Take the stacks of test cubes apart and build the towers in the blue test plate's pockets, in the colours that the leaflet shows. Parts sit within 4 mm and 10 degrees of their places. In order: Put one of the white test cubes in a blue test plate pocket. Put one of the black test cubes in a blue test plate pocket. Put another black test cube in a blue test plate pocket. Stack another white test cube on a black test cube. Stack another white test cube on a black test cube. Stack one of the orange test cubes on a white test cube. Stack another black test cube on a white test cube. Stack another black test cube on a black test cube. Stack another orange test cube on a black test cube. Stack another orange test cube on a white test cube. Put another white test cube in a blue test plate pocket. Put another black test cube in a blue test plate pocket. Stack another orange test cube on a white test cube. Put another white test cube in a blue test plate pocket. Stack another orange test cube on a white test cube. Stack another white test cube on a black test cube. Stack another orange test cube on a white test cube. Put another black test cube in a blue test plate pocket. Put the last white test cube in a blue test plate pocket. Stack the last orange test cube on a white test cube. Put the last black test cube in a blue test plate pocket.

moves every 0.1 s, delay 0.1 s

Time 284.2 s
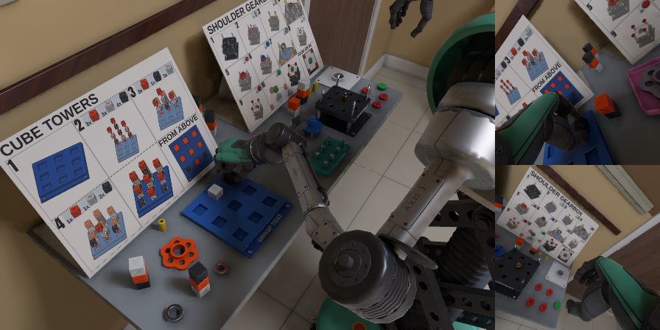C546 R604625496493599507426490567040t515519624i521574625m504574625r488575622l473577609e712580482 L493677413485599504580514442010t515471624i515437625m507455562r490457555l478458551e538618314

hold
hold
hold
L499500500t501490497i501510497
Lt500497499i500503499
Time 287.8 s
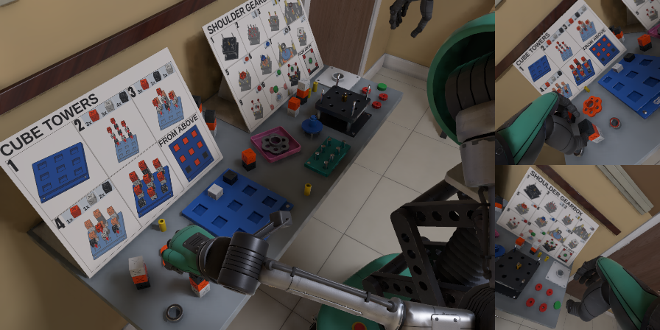C546 R604625496493599507426490567040t515519624i521574625m504574625r488575622l473577609e712580482 L479663344491599511570514430019t516476624i516429625m506456574r490460566l478461559e579623299

L500508500t499497500i499504500
L500504500t500497500i500504500
Lt500497500i500505500
Lt500496500i500505500
L500495501i500505500
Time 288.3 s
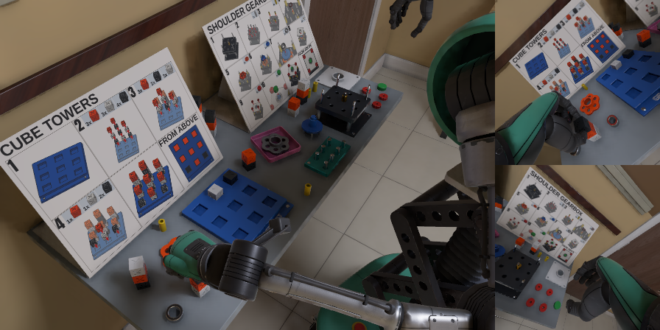C546 R604625496493599507426490567040t515519624i521574625m504574625r488575622l473577609e712580482 L479666344491599511570514430013t515473624i515434625m506456574r490460566l478461559e579624300

L500490503t500499500i500501500
L500489512500499501500t501495498i501506498m500500499r500500499
L500493523500498502500t501489497i502511496m500500497r500500497l501499498
L500498538500497505500t501486496i502514496
L500503548500496507500i502512496m500500497r500500497l501499497
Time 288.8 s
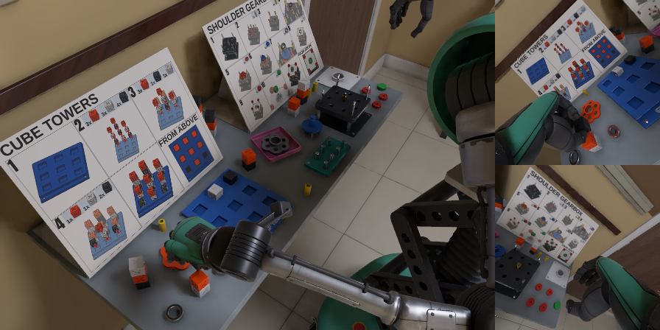C546 R604625496493599507426490567040t515519624i521574625m504574625r488575622l473577609e712580482 L479662353487599511572517432010t515472624i516437625m506456572r490460564l479461558e579625301

L500506553499495509500m500500497r500500497
L500508553499495510500m500500497l500500498
L500510553500495510500m500500497r500500497l500500498
L500511551500495509500
L498513545499496507500m500500497r500499497l500499498
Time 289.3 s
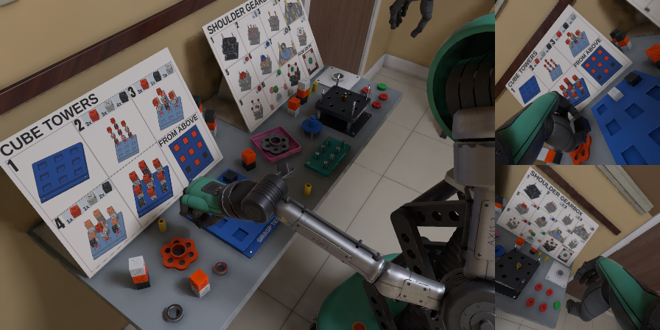C546 R604625496493599507426490567040t515519624i521574625m504574625r488575622l473577609e712580482 L479667380471595508574527439010t515472624i516437625m506456568r490460560l479460554e578638314

L497515535499497505500
L497513520500498503500t502486497m500500497r500499498l500499498
L498510508
L498505502500500501500m500499497r500499498l500499498
L499503500
